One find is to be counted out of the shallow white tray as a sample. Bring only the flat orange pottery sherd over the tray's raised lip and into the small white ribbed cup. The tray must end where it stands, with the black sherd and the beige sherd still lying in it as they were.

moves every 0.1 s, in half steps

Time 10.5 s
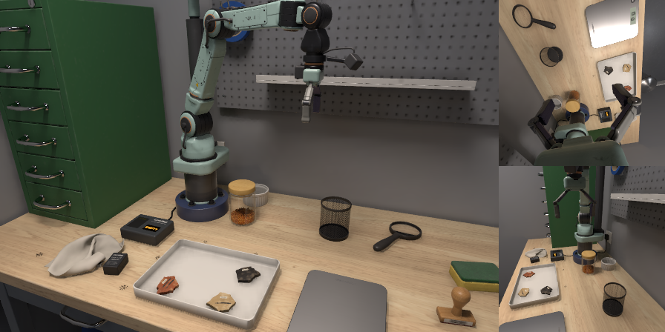C521 R532539428500600500462500407092e481490473

hold
R500502498
R500508492500504500500
R495520483502510500500
R491536467504518499500
R485552454506526499500
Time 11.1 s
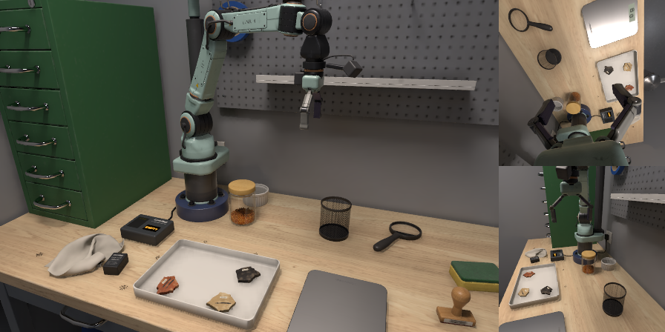C521 R531543424500600501456501410092e482491472

R476568440506534499500
R466582429506540499500
R451596420506548499500e486528432
R434606415506554499500
R414614412508558502500e461538414
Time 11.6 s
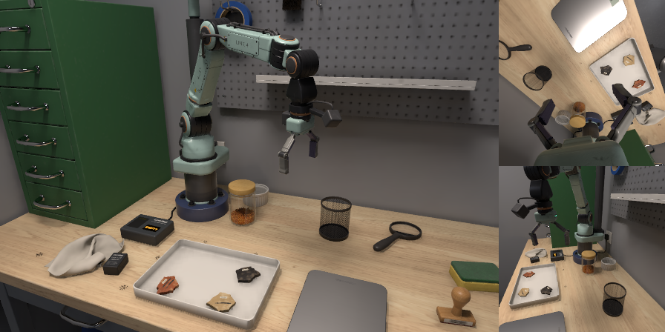C521 R521562408502600506429506430092e480496459

R397618417508562502500
R381620424507564504500e434548415
R369618435507564504500e419550419
R357612449507564506500e403554426
R352604465507562506500e394554439
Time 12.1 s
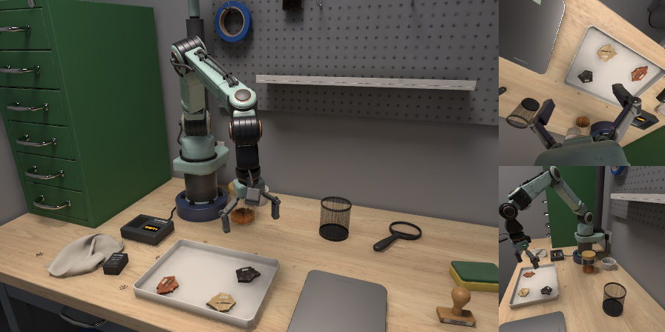C521 R495587394504599511405507470092e466506441

R353594481507560508500e388556452
R358582495507556508500e387554466
R364570504507552508500e388552480
R375558512507546506500e393548492
R388548519505540505500e402544502
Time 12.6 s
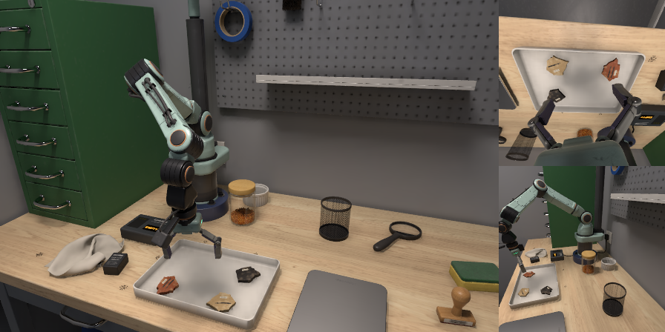C521 R466603393504599515400503509092e443518434

R405538523505534505500e412540508
R422528520504528503500e428534511
R439520518504522503500e445526511
R456514513502514502500
R476508509502508502500
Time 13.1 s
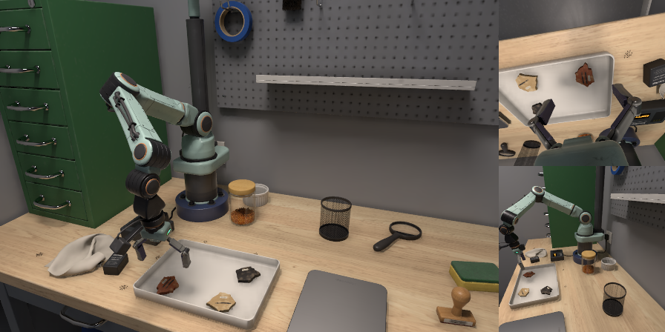C521 R451609397505599516404500527092e428525436

R489502504
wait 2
R500500500
hold
R500502500500500500482
R502518502
R503538505500500500467e489528492
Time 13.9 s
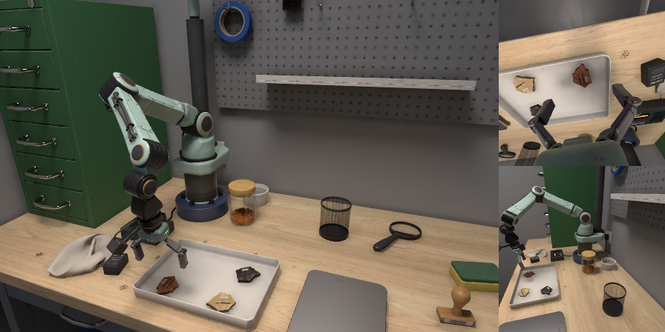C521 R450609398504599517404500528091e427525436

R506556511
R507566514
R505560513
R504548509
R501530504
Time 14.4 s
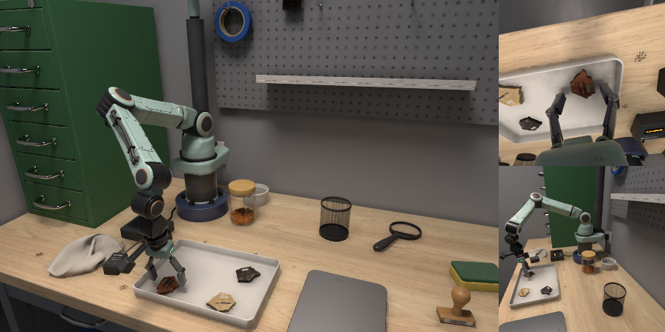C521 R451621400504599517404500528059e425533434

hold
hold
R500500500500500500472
hold
hold
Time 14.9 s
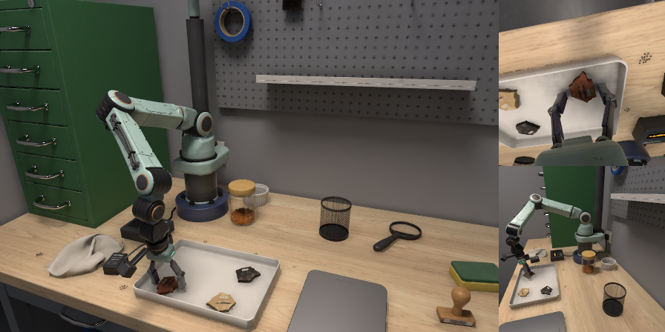C521 R451623400504598517404500528054e425534433

hold
hold
R502490500
R502476500
R502450500
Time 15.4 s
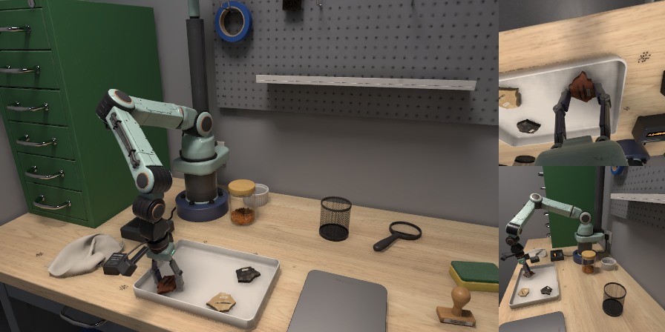C521 R452622400504599517404500528041e425533434

R500428500
R500422500e501454523
R500432502
R500456502
hold
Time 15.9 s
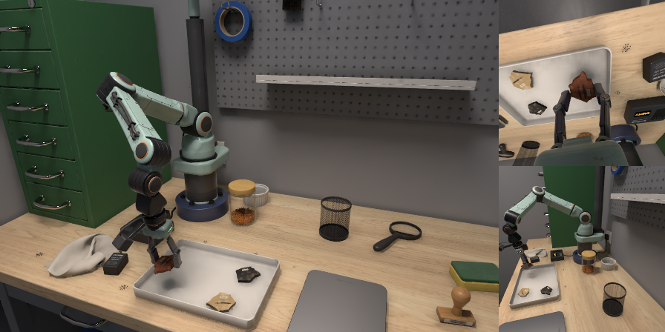C521 R452608401504599517404500528041e425524438

hold
hold
hold
R518500512502494500500
R541498527502486500500
R578492549504476501500
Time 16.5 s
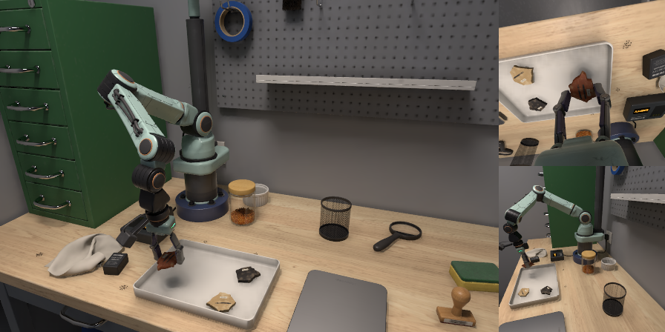C521 R454607402504598518403499525041e426523438

R604488567506468501500
R623488583508462502500e551488480
R628492590510456502500
R625494596510452502500
R622494599510448502500e588500472
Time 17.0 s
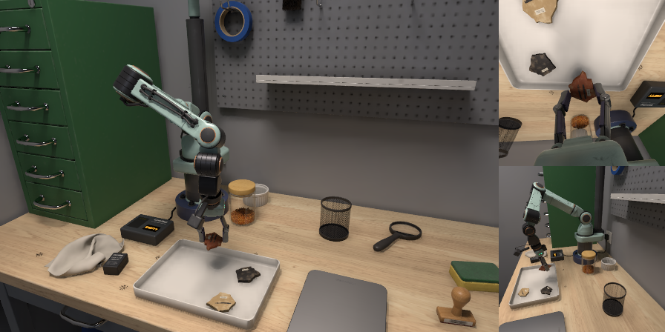C521 R479605419496597523400497496041e438521434

R623494604510446502500
R622496608512444502500
R615494612512444502500e620510482
R605494620512444502500
R595496630510446502500
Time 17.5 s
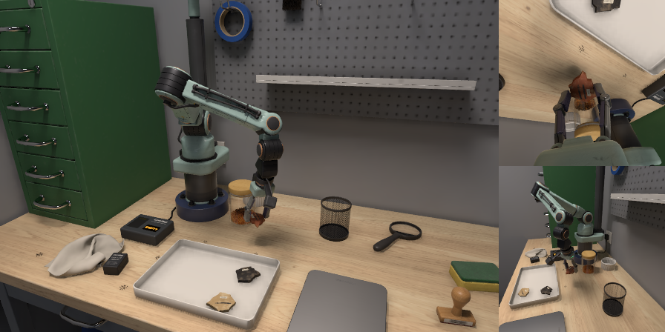C521 R504604442484595526410497457041e461522430

R585498641509448504500e627518510
R567500647509452504500
R548500651510456502500
R517506651508462502500e595524526
R494510644508468502500
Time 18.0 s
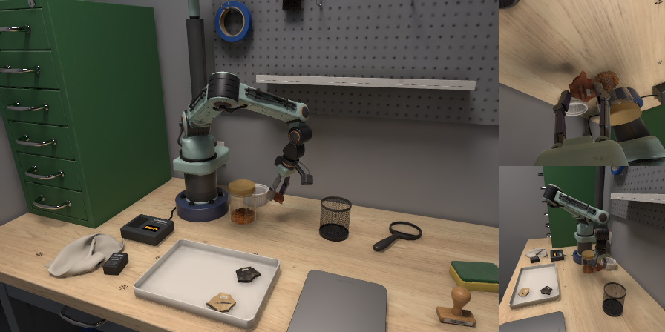C521 R517604470474593524429498430041e487525434

R477512618506476501500
R476510585504486501500
R482506547502494500500
hold
hold
